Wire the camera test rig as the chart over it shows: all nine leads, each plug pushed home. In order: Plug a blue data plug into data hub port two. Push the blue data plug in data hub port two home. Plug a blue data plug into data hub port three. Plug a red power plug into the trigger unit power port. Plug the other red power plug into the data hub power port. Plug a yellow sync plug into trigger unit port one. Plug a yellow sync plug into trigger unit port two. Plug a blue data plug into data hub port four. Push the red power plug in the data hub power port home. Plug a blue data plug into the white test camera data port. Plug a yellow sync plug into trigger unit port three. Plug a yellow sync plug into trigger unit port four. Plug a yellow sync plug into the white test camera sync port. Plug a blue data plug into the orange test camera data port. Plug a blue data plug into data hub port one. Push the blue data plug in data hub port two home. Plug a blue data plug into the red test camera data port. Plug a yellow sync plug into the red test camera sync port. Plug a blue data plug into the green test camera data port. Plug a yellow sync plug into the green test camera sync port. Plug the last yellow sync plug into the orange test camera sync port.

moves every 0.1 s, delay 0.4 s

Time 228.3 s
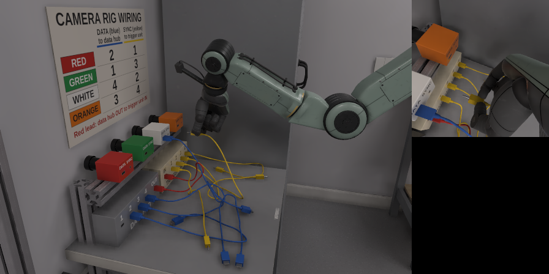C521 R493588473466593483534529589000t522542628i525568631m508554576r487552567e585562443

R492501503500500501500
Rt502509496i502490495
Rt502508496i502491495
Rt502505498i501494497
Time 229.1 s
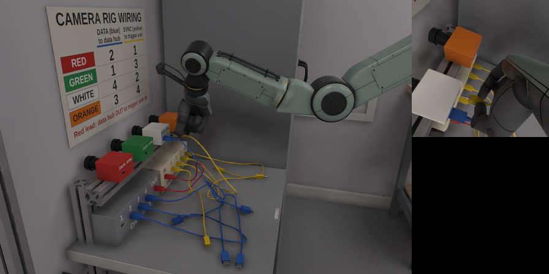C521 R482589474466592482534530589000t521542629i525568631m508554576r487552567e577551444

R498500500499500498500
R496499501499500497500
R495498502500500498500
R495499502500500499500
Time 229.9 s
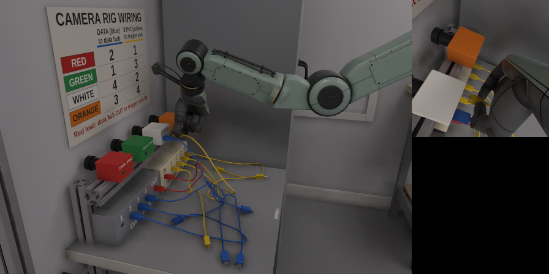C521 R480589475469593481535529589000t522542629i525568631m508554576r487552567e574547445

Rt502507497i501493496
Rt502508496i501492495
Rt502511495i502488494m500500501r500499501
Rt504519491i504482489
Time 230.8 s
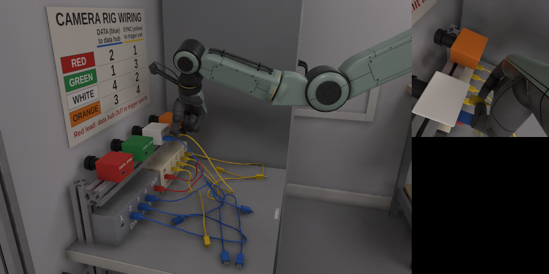C521 R479589475469593481535530589000t521542628i524568631m508554576r487551568e573545445

R490498500
R489498501500500501500
R488498501
R487497500
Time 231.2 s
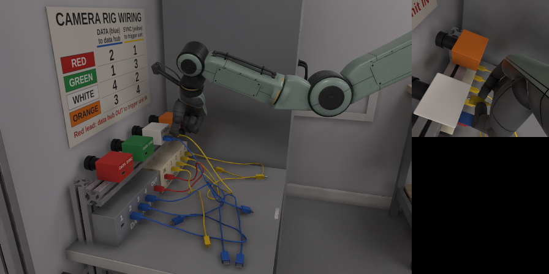C521 R478589476465592483534530589000t520543628i524568632m508554576r487551568e575548444

R489498500
R492498500
hold
hold
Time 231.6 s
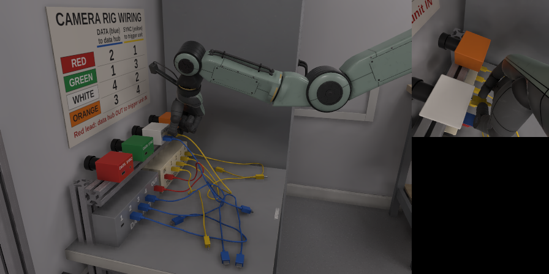C521 R476589476464592483534530589000t518543628i524568632m508554576r487551567e573545445

hold
R497499500t504513494i503486492
R502500500t501500500i500499500
R503501500t500499500i500501500
R503501500
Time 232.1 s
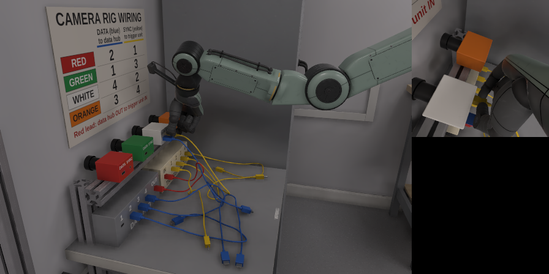C521 R475589476464592483535530589000t518543628i524569632m508554576r487551567e572544445

R503500500t500499500i500501500
R503499501i500501500
R503495502t499495499i499505499m500500501r500500501
R505491502t501491500i499509499m500499506r500498506
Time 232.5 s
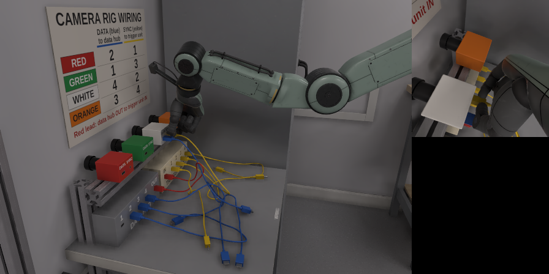C521 R476589476464592483534530589000t519542628i524569632m508554576r487551567e574546445

R511487501t503491501i499507499m500498509
R518487498501498500500t504496500m500498509r500499506
R522491495503493501500t502501500m500500507r500499507
R524495491505489502500t501503500m500501505
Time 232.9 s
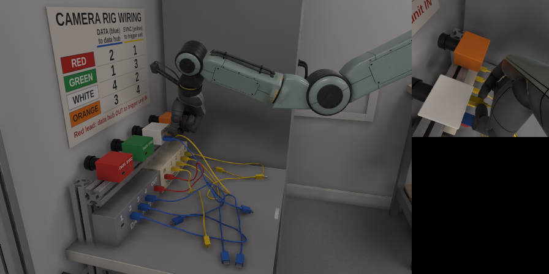C521 R477588476464592483534530589003t518540629i524571632m508554576r487551567e574547445

R526499489507486503500i500500499
R526501488509482504500m500500502r500500502
R526502487510479504500
R523503486511476505500
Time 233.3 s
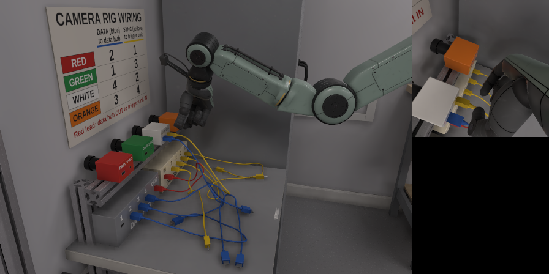C521 R484583476464592483529528591013t522533628i523578631m508552586r487549575e579555444

R518504487513473506500
R513504488515471506500
R508503489515471506500
R503503490515471506500
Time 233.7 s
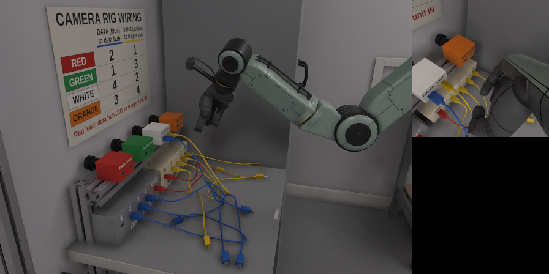C521 R495583471462591485502517599011t522535629i523578630m508552589r487549579e594571440

R501503491515470506500
R500504492515470505500
R500504492515471505500
R502503491515472506500
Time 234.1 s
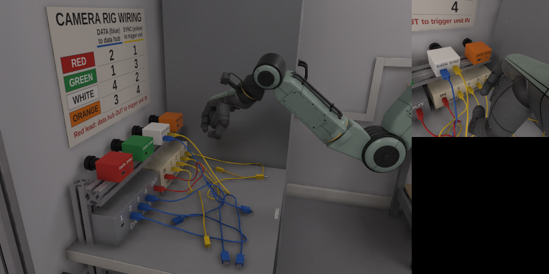C521 R501584465460591488460494592011t522535629i523578630m508552589r487549580e611583438

R504503491515473505500
R506503491514474504500
R507503491514474504500
R508503491514474504500
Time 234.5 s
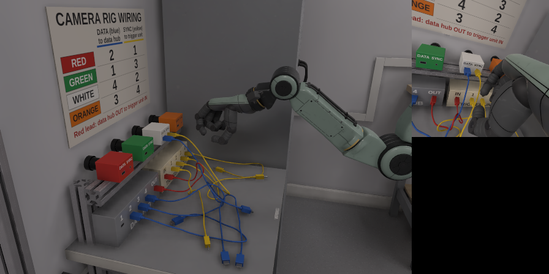C521 R501586462459591491426472561011t522535629i523578630m508552589r487549580e623588439

R509503490514474503500
R510503489514474503500
R511504489515473503500
R511504489516472503500
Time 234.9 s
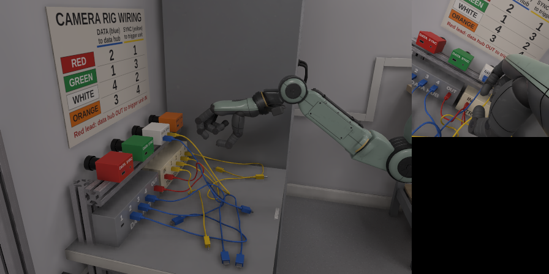C521 R504587458456590495412457519011t522535629i523578630m508552589r487549580e630591441

R511504489517471502500
R512504488517471501500
R512503488517471501500
R511503488518472501500
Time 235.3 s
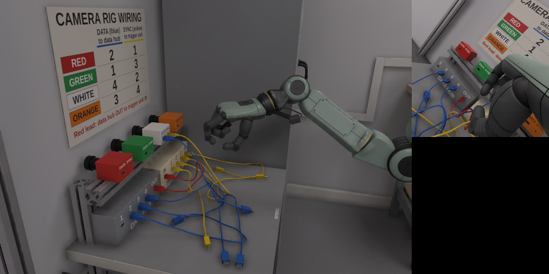C521 R509588453453588497416454473011t522535629i523578630m508552589r487549580e632591443

R511504488518472501500
R512503488518471500500
R512503488518472500500
R511504488518473499500
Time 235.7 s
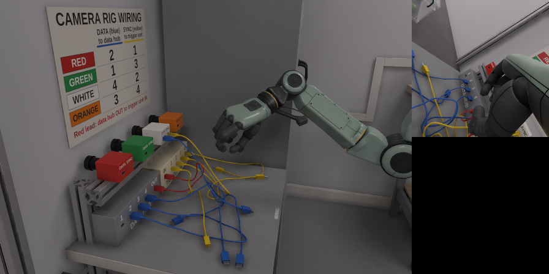C521 R514589448450587500439465429011t522535629i523578630m508552589r487549580e628590445

R510510489515476496500
R508516491511479492500
R504528495504486486500
R500538498498494480500
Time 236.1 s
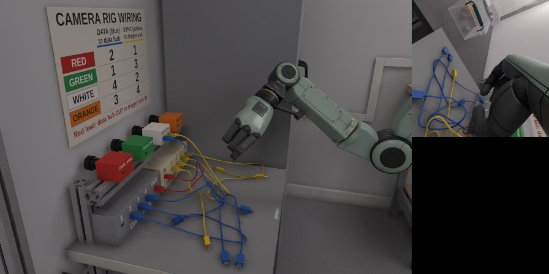C521 R519591443447585503477489403011t522535629i523578630m508552589r487549580e622587447

R499539500495498478500
R499535501494499480500
R500524500495500485500
R500510500
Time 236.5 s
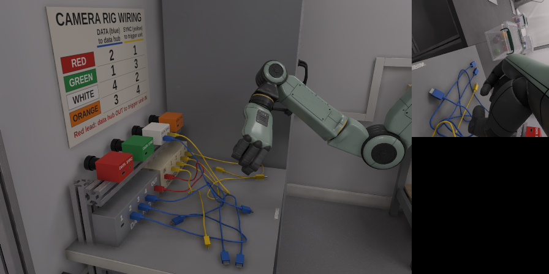C521 R523599439456590502507505400011t522535629i523578630m508552589r487549580e614584447

hold
hold
R501508498500496501500
R501516496500492501500
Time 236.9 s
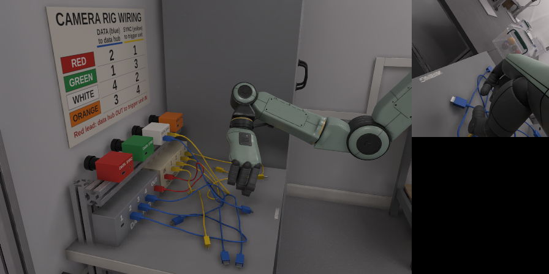C521 R524614439485599493509495401011t522535629i523578630m508552589r487549580e605578449

R502520495500494501500
R504520496
R504518498
R501514500
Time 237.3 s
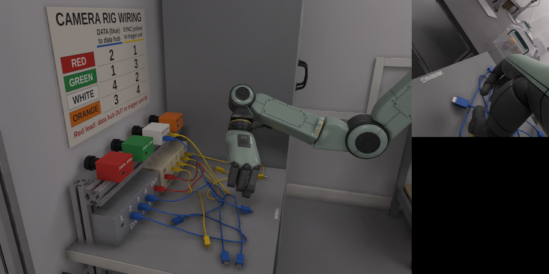C521 R524616439485599493512494401011t522535629i523578630m508552589r487549580e605578449

R498511500
R497508499
R498503499
hold
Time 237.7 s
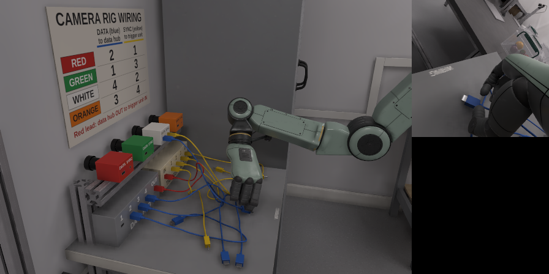C521 R525625437485598492517494402011t522535629i523578630m508552589r487549580e606579448

hold
hold
Rt500501499i500499500
Rt500504499i500495500
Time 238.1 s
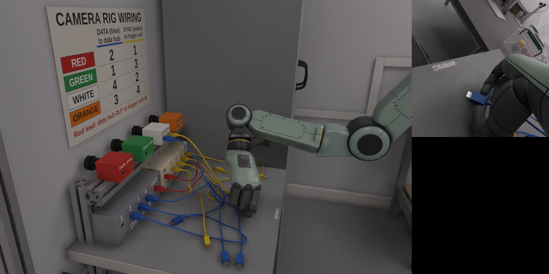C521 R525628437485598492517494402011t522535629i523578630m508552589r487549580e606579448

Rt500504500
Ri500495500
Ri500495500
Rt500501500
Rt500500499i500498499
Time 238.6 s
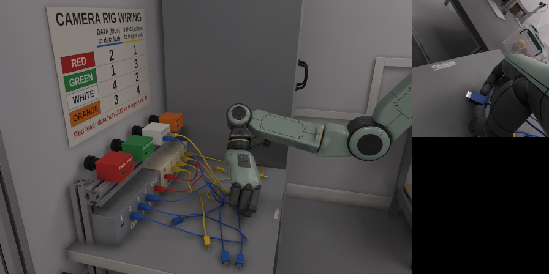C521 R525628437484598492517494402008t522537628i524576630m508552589r487549580e606579448

Rt501505497i501494497m500500497r500500497
Rt501510495i502490495m500500496r500500496
Ri502490495
Rt501510496m500500496r500500497
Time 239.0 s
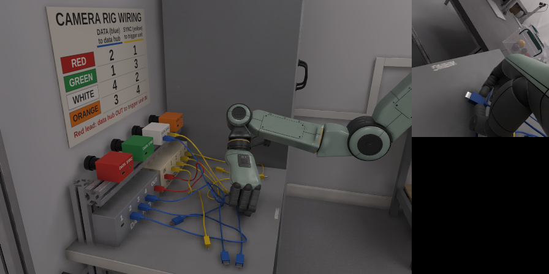C521 R525628437484598492517494402004t522538629i524572631m508552589r487549580e606579448

Ri502490495m500500496r500500497
Rm500500496r500500497
Rm500500496r500500497
Rm500500496r500501497
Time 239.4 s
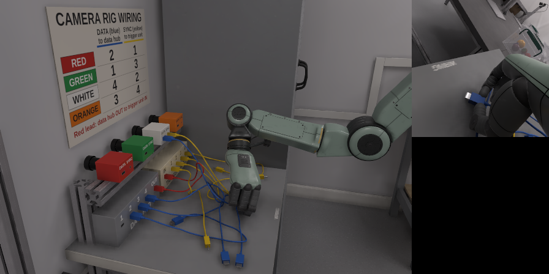C521 R525628437484598492517494402003t522539628i524570630m508552586r487549576e606579448

R500499500
R500494500m500501497r500501497
R500488500
R500484501500503499500
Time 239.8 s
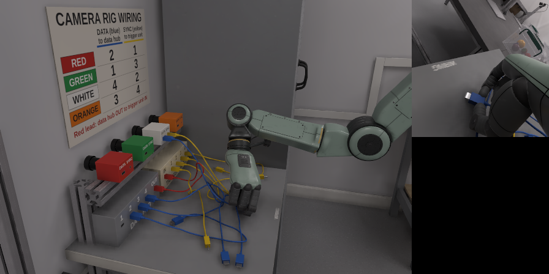C521 R525628437484598492517494402003t522539628i525570630m508552580r487549572e606579448

R500481502499508499500m500501499r500501498
R501481504498515500500
R502482506497522499500
R502483508497527499500
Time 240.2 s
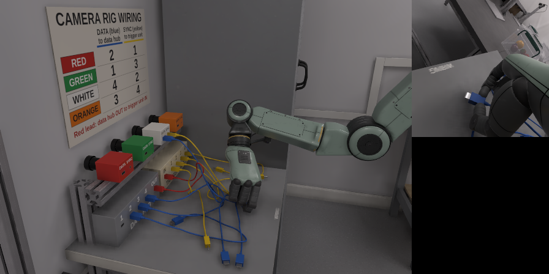C521 R525624437484598492516494401003t522539628i525570630m508553577r487550569e606579448

R501484509497529499500
R501484508496530499500
R501484508496530499500
R501485509497529500500
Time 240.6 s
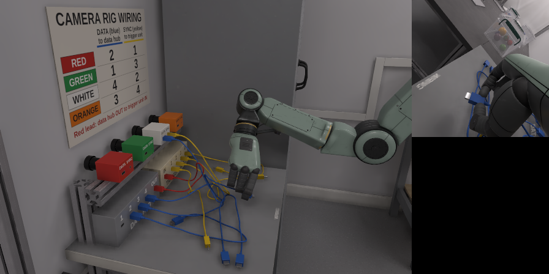C521 R525616439484598493489492401004t522539628i525570630m508554576r487551567e611581448

R501486510497529500500
R501487512496530500500
R500489514496530501500
R499490514496529501500
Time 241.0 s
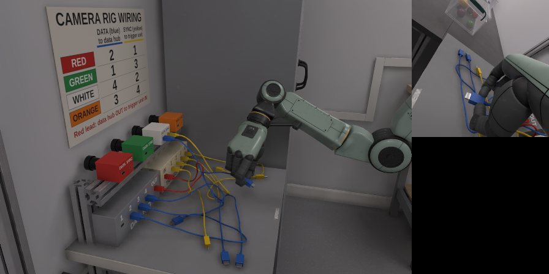C521 R525609443483599496446487417004t522539628i525570630m508554576r487551567e621587447

R498490514496529501500
R498491514497530501500
R499491514497530501500
R499490514497529501500
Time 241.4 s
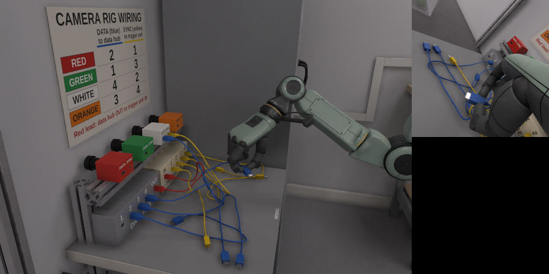C521 R525603449482598498415483451004t522539628i525570630m508554576r487551567e630590444

R498490514497529501500
R498491514497530501500
R499491514497530501500
R498491514496529501500
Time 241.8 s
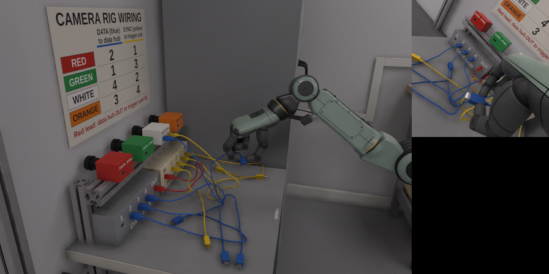C521 R524599456480598500402480495004t522539628i525570630m508554576r487551567e636592440

R496492515496529501500
R494493516496530501500
R491494517496530501500
R489495517496529501500
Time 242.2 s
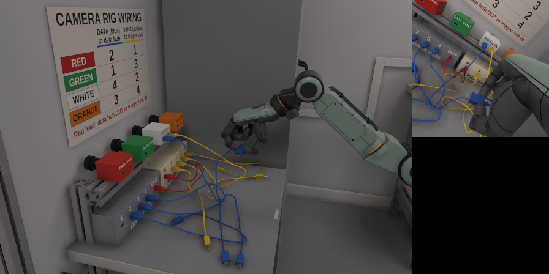C521 R524594462479598503411480540004t522540628i525570630m508554576r487551567e635592438

R489496518496529501500
R489496518496530502500
R488495518496530502500
R487495518496529502500
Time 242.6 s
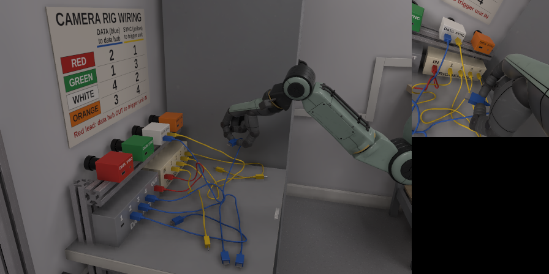C521 R521591470479598505439482577004t522540628i525570630m508554576r487551567e627590437

R487495518496528502500
R485496517496527502500
R482497517496525502500
R479498517497522502500
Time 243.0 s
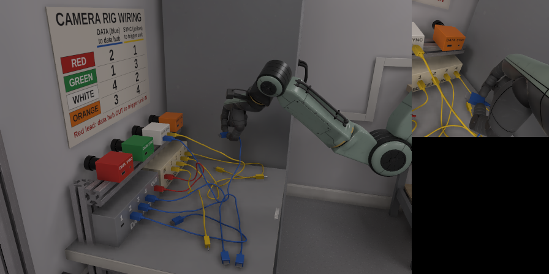C521 R516589478478597508480487597004t522540628i525570630m508554576r487551567e614584437

R479499516497519502500
R487500510498511502500
R496499503
R501499500500500500500
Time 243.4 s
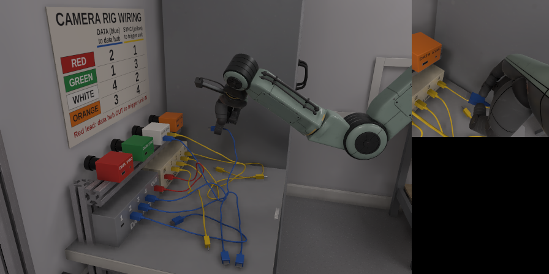C521 R508588486478597511521494598004t522540628i525570630m508554576r487551567e598574439

hold
hold
R489501504
R480502507501500500500
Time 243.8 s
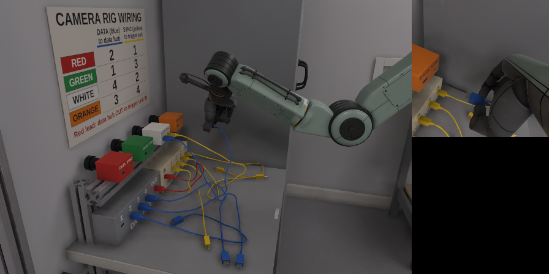C521 R503588490478597512535496594004t522540628i525570630m508554576r487551567e589566442

R477501508
R477501508
R479501508
R482502507
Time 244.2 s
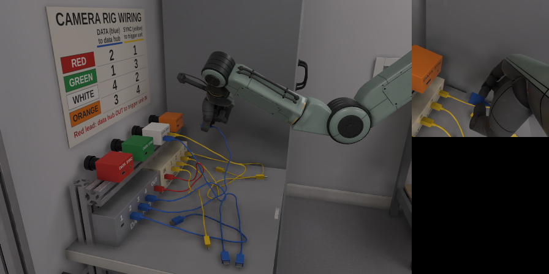C521 R500588491478597512535496594004t522540628i525570630m508554576r487551567e588565442

R485502505
R488501503
R493500502
hold
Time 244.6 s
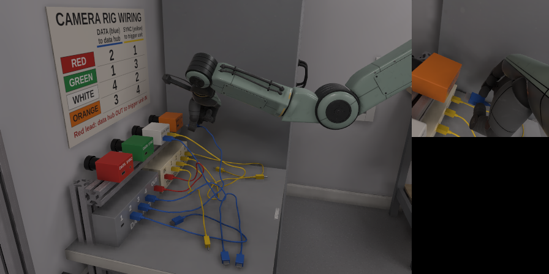C521 R491589494479597513535495594004t522540628i525570630m508554576r487551567e580556444

hold
hold
hold
hold
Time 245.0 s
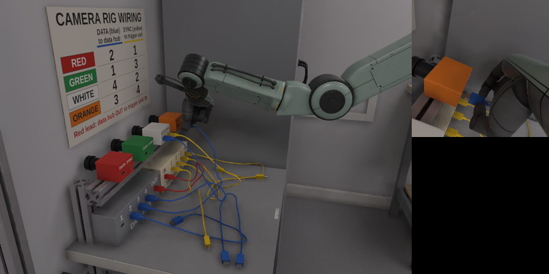C521 R486589496479597513535495594004t522540628i525570630m508554576r487551567e576550445

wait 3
R498500500501500500500
R496500500501499500500
R495500501
R495499502
R495499501
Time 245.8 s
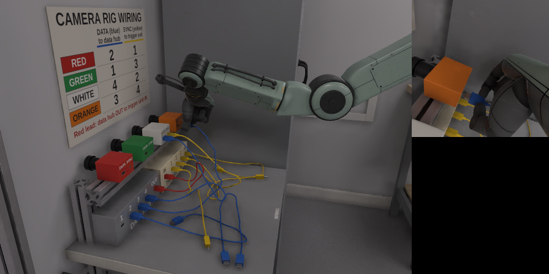C521 R487589496478597513535495594004t522540628i525570630m508554576r487551567e576550445

R495500501
hold
hold
hold
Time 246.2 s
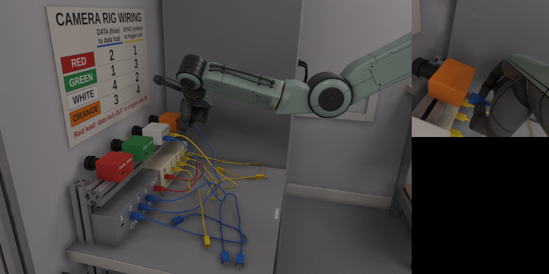C521 R485589496478597513534494594004t522540628i525570630m508554576r487551567e575548445

Rt503509496r499501500
hold
Rt504512495i502488494
R497500500501501502500t505520490i504481489m500499501r500500501
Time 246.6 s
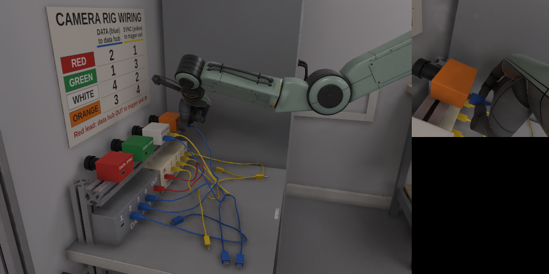C521 R484589496478597513534494594003t521540628i525570630m508554576r487551567e574547445

R495500501501502503500t505524487i505478486
R494499501i505477486m500500499
R492499502t505525487i505477485
R491499502i505476485r500500499
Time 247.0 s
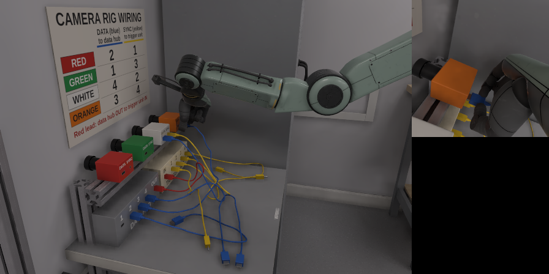C521 R484589496478597513534495594003t521540628i525570630m508554576r486552567e574547445

R490499501
R490499501
R490498501
R490498501
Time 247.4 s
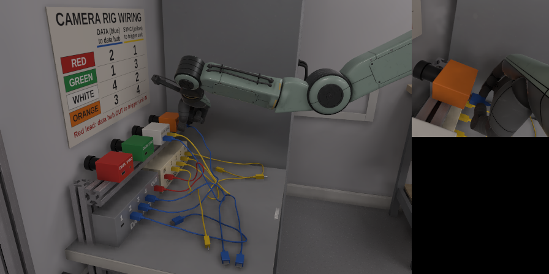C521 R483589496476596515536494593003t521540628i524571631m508554576r486552568e574546445

hold
hold
hold
R496499501t505517491i504481489
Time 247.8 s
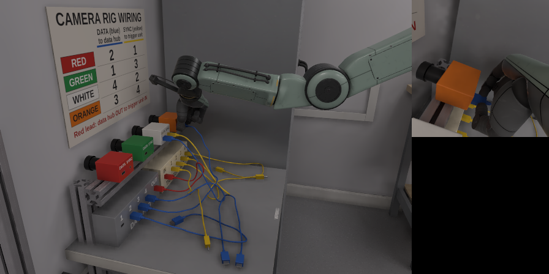C521 R482589497477596515536495593002t519542628i524571631m508554575r486552567e572543446

R501499501t502506498i501493497
R502500501t499500500i501500500
R502500501t499500500i500501500
R502499500t500500499i500501500
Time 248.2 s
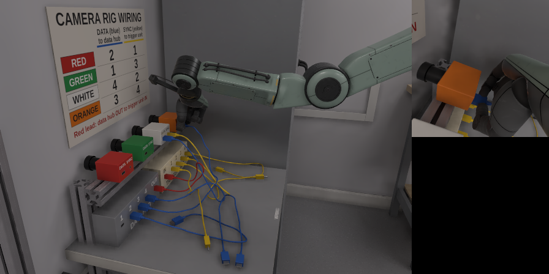C521 R481589497476596515537495593001t518542627i524571631m508554575r486552567e572543445

R502498500t500500499
R503495500t500498499i500503499
R505491499t501494501i499507499m500499504r500499504
R510487496t503493501i499506499m500498508r500499506
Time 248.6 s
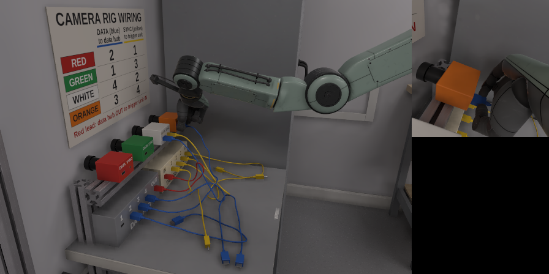C521 R482589497476596515536495593004t518540628i524572632m508554575r486552567e574546445

R515486492501499500500t503496501i499503500m500499510r500499506
R521491486501495498500t503501500m500499508r500499507
R524495481501491497500m500500506r500499506
R526498476502488497500m500500504r501498505
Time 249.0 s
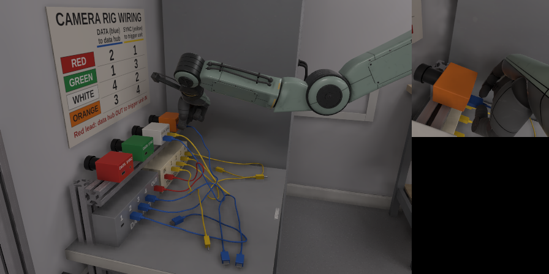C521 R483587496476596515536495593008t518537628i524575631m508554576r486551568e574547445

R526502470503484495500
R524504465504480494500
R516505461504475493500r500500501
R507506460504471493500
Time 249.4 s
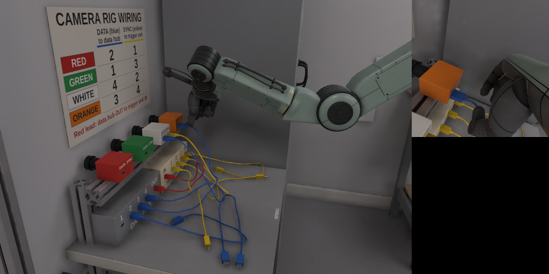C521 R492583491476596514528493596012t522534629i523578631m508552587r486549577e582558442

R500506459503469492500
R496506459503468492500
R496506459503468493500
R499506458502468494500
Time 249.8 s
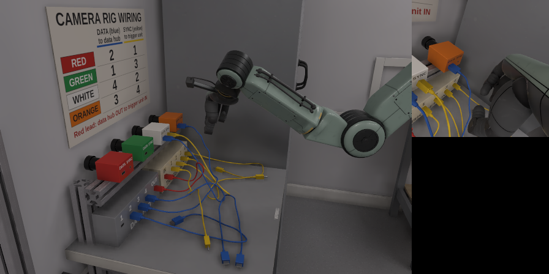C521 R502584476480597513497486599011t522535629i523578631m508552589r487548579e595572435

R505505456501468494500
R510505454501467494500
R511506454500467495500
R511506454499468495500
